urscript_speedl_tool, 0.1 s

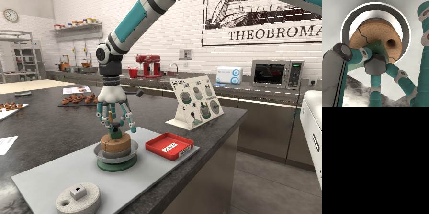R -173 247 649, 0 100 0, -81 0 -59, 31, tips 0 -23 147, 90 -29 144, 14 20 147, -14 20 146, -89 -32 144. Camera 411, 0 27 96, 100 1 0

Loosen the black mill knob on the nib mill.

speedl(in_tool([0.000, 0.000, 0.000, 0.00, 0.00, 0.00]), a=5)
rq_move(228)
set_thumb([0.000, 0.000, 0.000])
set_index([0.000, 0.000, 0.000])
set_middle([0.000, 0.000, 0.000])
set_ring([0.000, 0.000, 0.000])
set_little([0.000, 0.000, 0.000])
